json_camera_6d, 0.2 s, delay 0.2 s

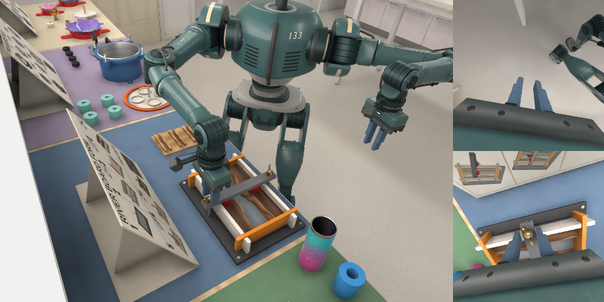R -42 118 849, -4 76 65, -51 -57 64, 31. L 417 -24 933, -5 76 64, -38 -61 69, 22. Base. Camera 733, 5 -76 -65
{"right": {"position": [-0.042, 0.118, 0.849], "rotation": [-0.857, 0.305, -0.415, -0.513, -0.573, 0.639], "gripper": 0.031}, "left": {"position": [0.417, -0.024, 0.933], "rotation": [-0.922, 0.211, -0.323, -0.383, -0.609, 0.695], "gripper": 0.022}, "base": [0.000, 0.000, 0.000]}

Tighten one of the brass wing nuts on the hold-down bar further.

{"right": {"position": [-0.028, 0.091, 0.839], "rotation": [-0.825, 0.339, -0.452, -0.563, -0.555, 0.612], "gripper": 0.031}, "left": {"position": [0.417, -0.024, 0.933], "rotation": [-0.922, 0.211, -0.323, -0.383, -0.609, 0.695], "gripper": 0.022}, "base": [0.000, 0.000, 0.000]}
